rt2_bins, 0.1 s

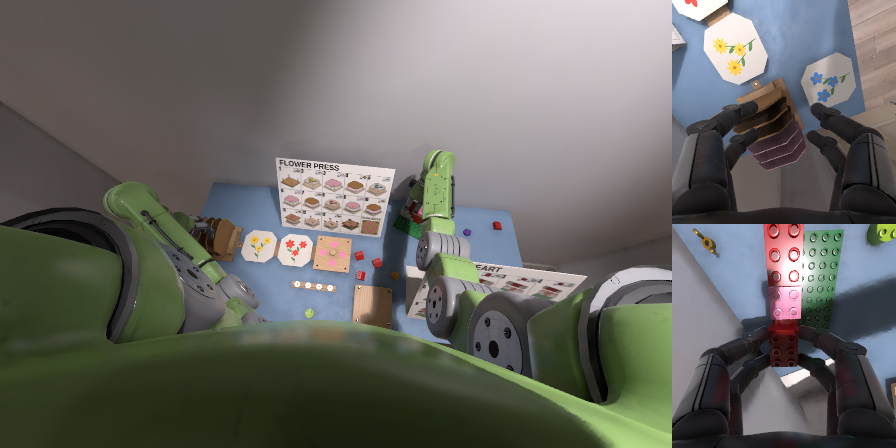R 574 -258 869, 0 0 -100, -90 44 0, 26, tips 18 -21 146, 18 21 146, -18 21 146, -18 -21 146. L 291 473 991, -1 0 -100, -89 45 0, 58, tips 19 37 146, 18 -37 147, -18 -37 147, -18 37 146. Base. Camera 93 7 1666, 41 4 -91, 11 -99 0

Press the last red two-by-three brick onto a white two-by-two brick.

0 127 127 127 128 128 129 234 128 130 127 128 125 126 128 125 126 128 131 126 128 128 128 128 128 128 139 128 128 128 128 128 128 128 128 128 128 128 128 128 128 128
